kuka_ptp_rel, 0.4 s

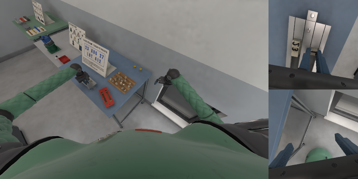R joints 0 39 -14 126 35 -92 44, 583 -309 107, 28 8 -96, -18 -98 -13, 110. L joints 37 55 -55 95 61 -81 77, 724 430 37, 0 0 -100, -69 72 0, 15. Torso joints 914. Base. Camera 129 -5 798, 52 -5 -85, -10 -99 0

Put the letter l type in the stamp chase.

L: PTP_REL {A1 -0.01, A2 -0.05, A3 0.03, A4 -0.06, A5 -0.06, A6 0.12, A7 -0.05}
L: GRIP(30.2)
